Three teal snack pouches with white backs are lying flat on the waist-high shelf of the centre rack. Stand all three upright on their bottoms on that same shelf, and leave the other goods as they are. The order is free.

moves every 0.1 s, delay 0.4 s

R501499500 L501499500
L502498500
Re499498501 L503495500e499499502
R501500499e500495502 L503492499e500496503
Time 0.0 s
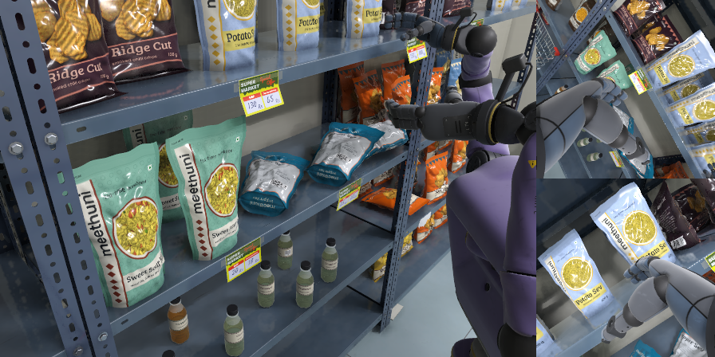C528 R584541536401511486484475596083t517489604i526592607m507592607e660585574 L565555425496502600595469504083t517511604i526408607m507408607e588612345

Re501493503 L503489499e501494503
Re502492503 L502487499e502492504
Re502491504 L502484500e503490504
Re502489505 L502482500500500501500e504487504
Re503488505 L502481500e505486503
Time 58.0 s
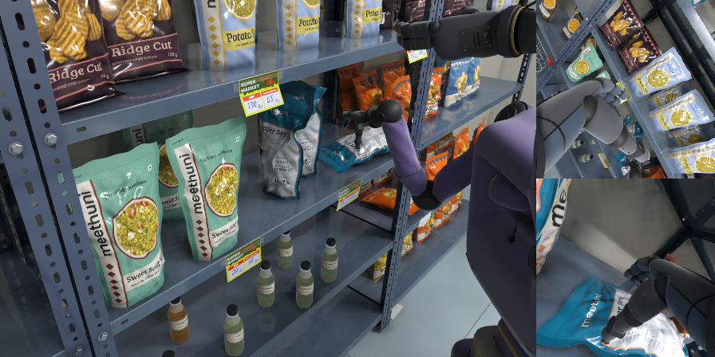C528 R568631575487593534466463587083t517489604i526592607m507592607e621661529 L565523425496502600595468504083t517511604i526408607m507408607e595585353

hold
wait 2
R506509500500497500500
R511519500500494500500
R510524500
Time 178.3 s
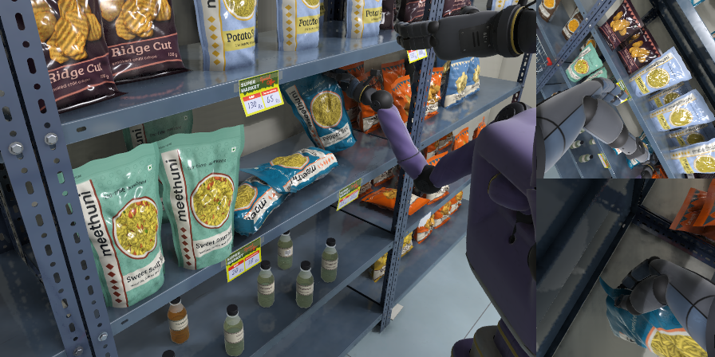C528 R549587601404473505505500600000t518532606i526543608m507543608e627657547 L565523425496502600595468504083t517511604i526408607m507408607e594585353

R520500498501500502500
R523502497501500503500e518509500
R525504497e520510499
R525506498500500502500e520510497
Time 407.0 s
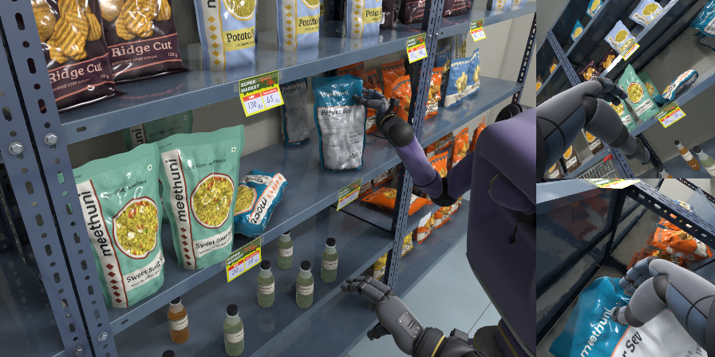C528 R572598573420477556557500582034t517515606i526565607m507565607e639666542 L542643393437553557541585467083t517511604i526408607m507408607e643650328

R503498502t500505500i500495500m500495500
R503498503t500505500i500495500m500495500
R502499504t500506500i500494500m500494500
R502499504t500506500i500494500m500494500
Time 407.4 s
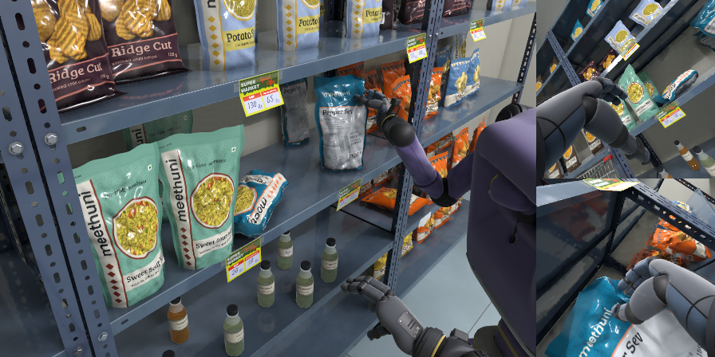C528 R573598573420477556557500582024t517519606i526559607m507559607e639666542 L542643393437553557541585467083t517511604i526408607m507408607e643650328

R502499503t500507500i500494500m500494500
R503499503t500507499i500494499m500494499
R503499503t500507499i500494499m500494499
Rt500507499i500494499m500494499
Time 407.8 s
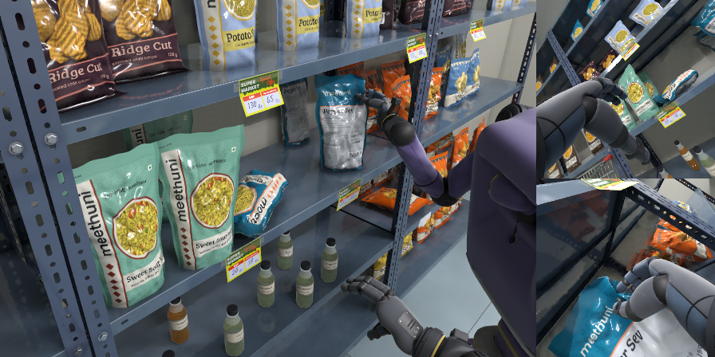C528 R573598575420477556557500582014t517524606i526553607m507553607e640666543 L542643393437553557541585467083t517511604i526408607m507408607e643650328

Ri500495500m500495500
Rt501506500i500495500m500495500
Rt501503500
Rt502514496i500492496m500495498
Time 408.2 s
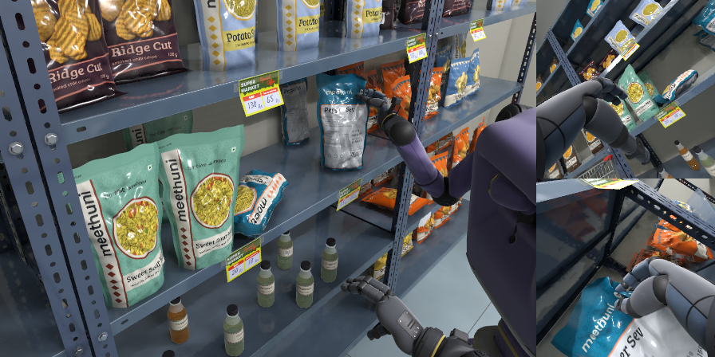C528 R574598576420477556557500582002t516529606i526547607m507547607e640666543 L542643393437553557541585467083t517511604i526408607m507408607e643650328

Rt503526489i500485491m500491495
Rt504533485i500481488m500488494
Rt503532485
hold
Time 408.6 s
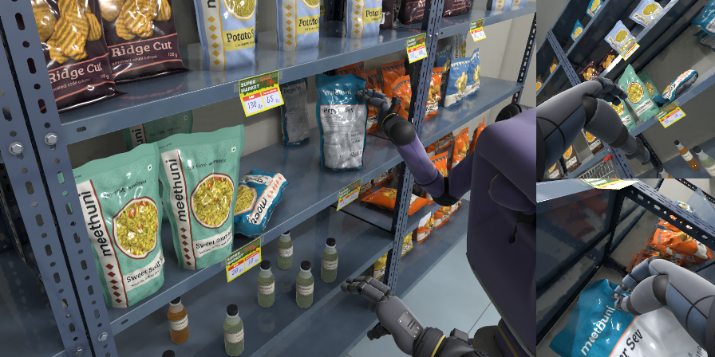C528 R574598576420477556557500582000t516529607i526544608m507544608e640666543 L542643393437553557541585467083t517511604i526408607m507408607e643650328

hold
hold
hold
hold
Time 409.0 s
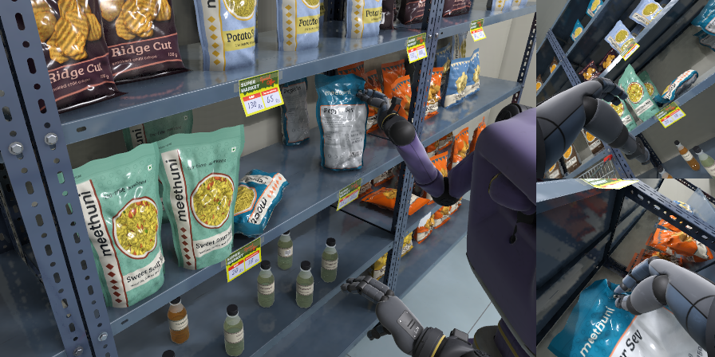C528 R574598576420477556557500582000t517532606i526544608m507544607e640666543 L542643393437553557541585467083t517511604i526408607m507408607e643650328

Ri500480487
hold
Rm500487493
hold
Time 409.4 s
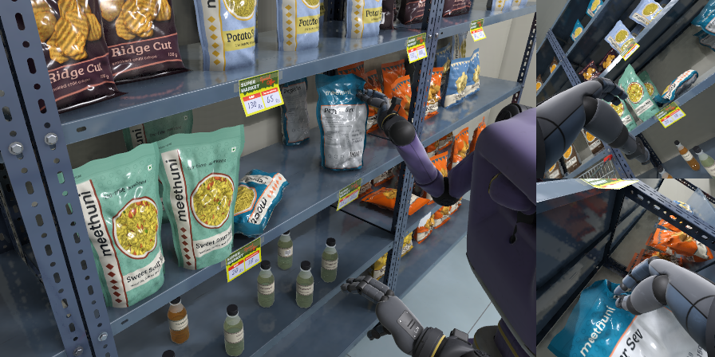C528 R574598576420477556557500582000t516532606i526544608m507544608e640666543 L542643393437553557541585467083t517511604i526408607m507408607e643650328

hold
hold
hold
hold
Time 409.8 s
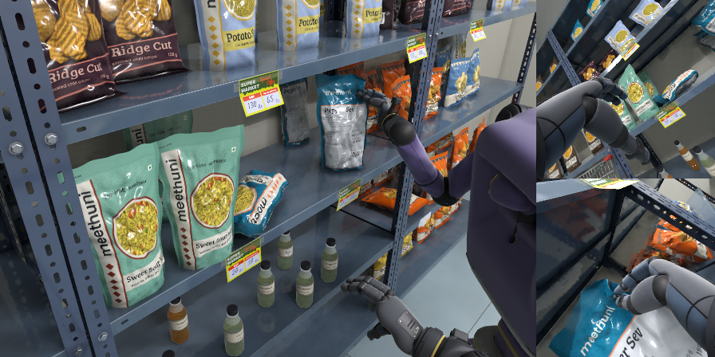C528 R574598576420477556557500582000t516533606i526545608m507545608e640666543 L542643393437553557541585467083t517511604i526408607m507408607e643650328

hold
R499497499
R496495497500499500500
R492492494
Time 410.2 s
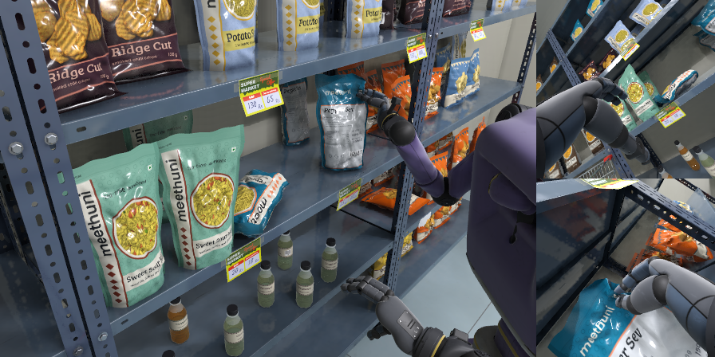C528 R574598576420477556557500582000t516533606i526545608m507545608e640666543 L542643393437553557541585467083t517511604i526408607m507408607e643650328

R489490491500498501500
R487489490500497501500e484493499
R486488490501497501500
R487487491501497501500
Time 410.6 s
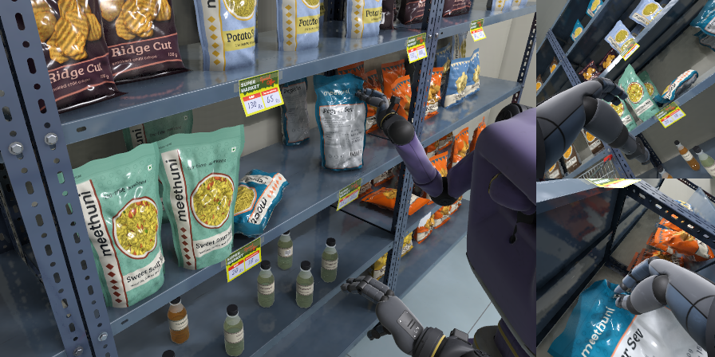C528 R572597575420477555557500582000t516533606i526545608m507545608e639666543 L542643393437553557541585467083t517511604i526408607m507408607e643650328

R488488492501497501500
R489488494500496500500
R490489496500496500500
R490489497500496500500
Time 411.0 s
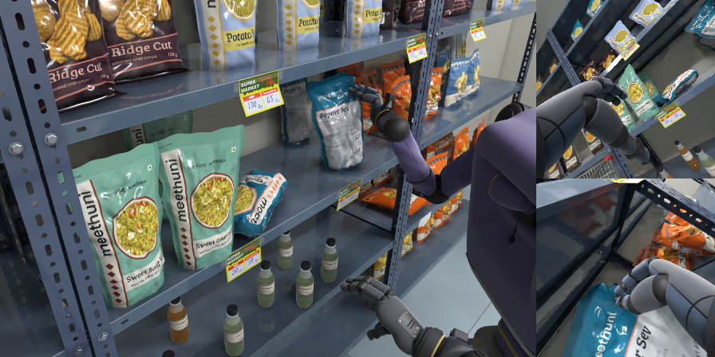C528 R566593571418476552553500584000t516535606i526545608m507545608e632663542 L542643393437553557541585467083t517511604i526408607m507408607e643650328

R491489497500497500500
R493490498500497501500
R496493499
R499496500500499500500
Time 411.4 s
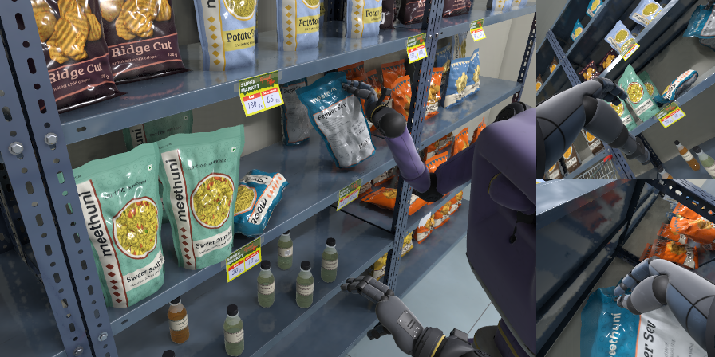C528 R560589568415476547549500587000t515534606i526546608m507546609e627661541 L542642393437553557541585467083t517511604i526408607m507408607e643650328

hold
hold
hold
hold
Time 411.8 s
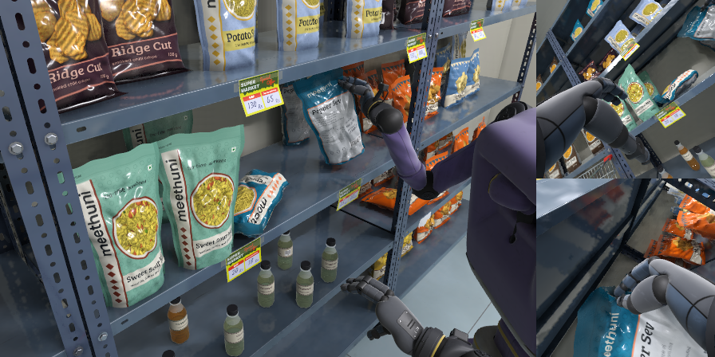C528 R557586568414476544546500589000t515535606i526545608m507545608e623659540 L542643393437553557541585467083t517511604i526408607m507408607e643650328

hold
hold
hold
hold
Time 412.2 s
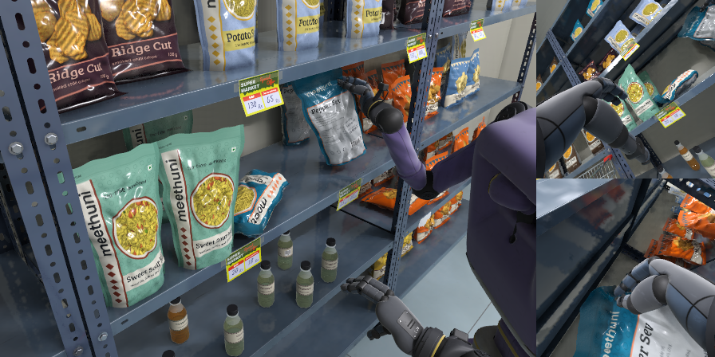C528 R557586567413476544545500589000t515534606i526545608m507545608e623659540 L542643393437553557541585467083t517511604i526408607m507408607e643650328

hold
hold
hold
hold
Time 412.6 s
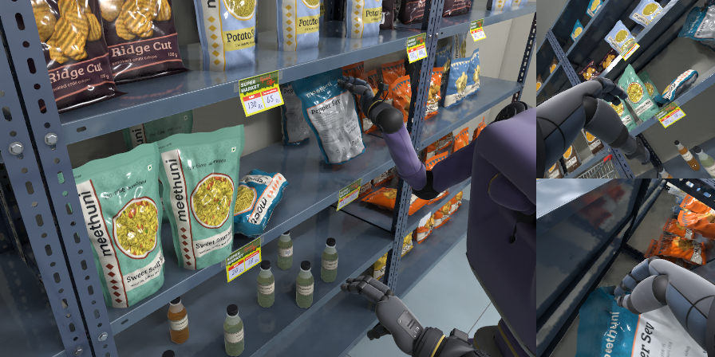C528 R557586568413476544545500589000t515535605i526546608m507546608e623659540 L542643393437553557541585467083t517511604i526408607m507408607e643650328

hold
hold
hold
hold
